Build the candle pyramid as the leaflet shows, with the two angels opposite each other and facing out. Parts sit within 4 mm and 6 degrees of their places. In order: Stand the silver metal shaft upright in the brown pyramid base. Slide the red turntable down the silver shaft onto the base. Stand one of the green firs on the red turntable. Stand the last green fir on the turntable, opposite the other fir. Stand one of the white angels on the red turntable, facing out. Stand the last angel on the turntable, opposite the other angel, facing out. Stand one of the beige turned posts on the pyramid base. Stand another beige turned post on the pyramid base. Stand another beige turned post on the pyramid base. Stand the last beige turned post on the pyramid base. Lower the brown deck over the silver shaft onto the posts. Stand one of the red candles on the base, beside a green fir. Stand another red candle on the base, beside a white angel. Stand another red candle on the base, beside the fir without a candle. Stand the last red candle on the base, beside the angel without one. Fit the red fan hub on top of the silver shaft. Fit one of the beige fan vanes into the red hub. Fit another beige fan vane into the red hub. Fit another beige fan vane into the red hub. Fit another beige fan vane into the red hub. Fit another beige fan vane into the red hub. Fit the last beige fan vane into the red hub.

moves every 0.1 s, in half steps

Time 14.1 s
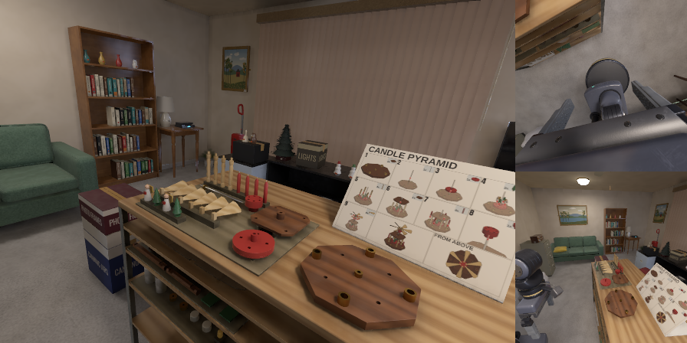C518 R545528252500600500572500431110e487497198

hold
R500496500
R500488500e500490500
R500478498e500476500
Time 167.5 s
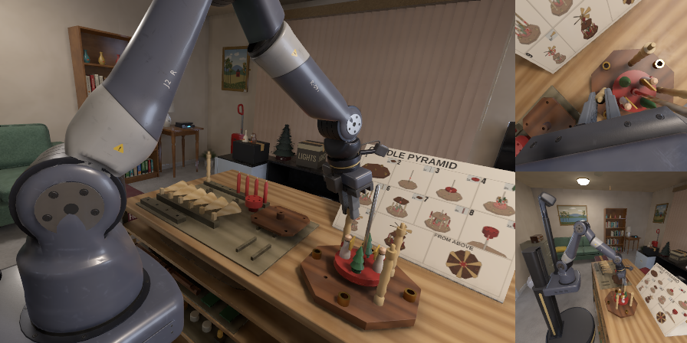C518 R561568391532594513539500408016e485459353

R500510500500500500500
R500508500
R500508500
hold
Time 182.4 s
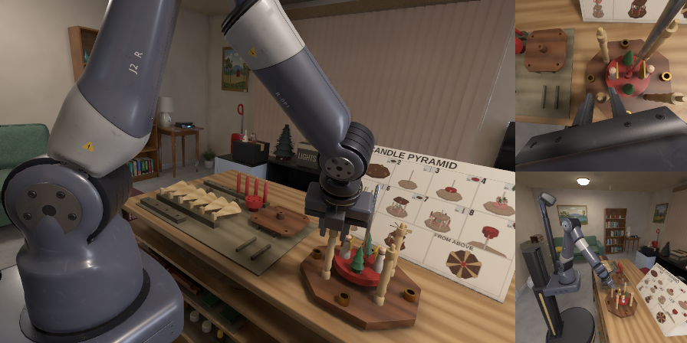C518 R544570370519586547593500463034e480454335

hold
hold
hold
R500494500
R500484500
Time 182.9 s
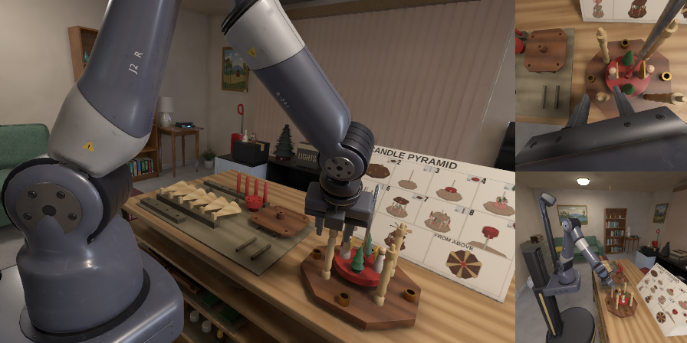C518 R544569370519586547593500463044e480454335

R500474500
R500468500
R500460502
R497456508
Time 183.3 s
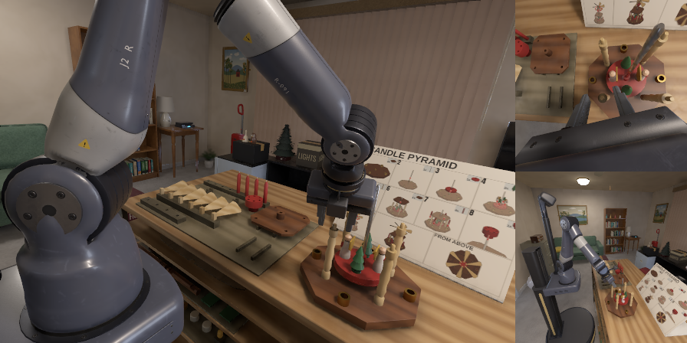C518 R544562371519586547593500463044e475451335

R491464525500496500500
R483484552502490500500
R478506578504484499500
R474522591504480499500
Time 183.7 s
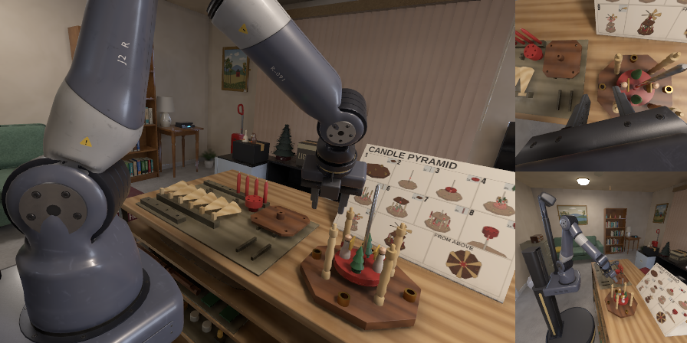C518 R541559381516586549595500469044e472450338

R469530597504478499500
R469530599504476499500
R469530599504474501500
R469530599506474501500
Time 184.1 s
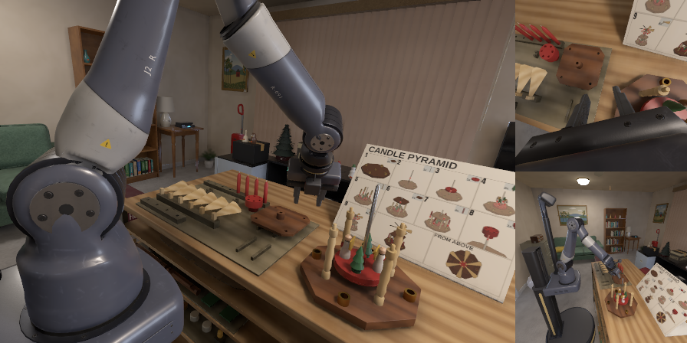C518 R535565403507585553599500487044e478454347

R469532599506476499500
R469530597506476499500
R470530593506476501500
R473532583504480501500
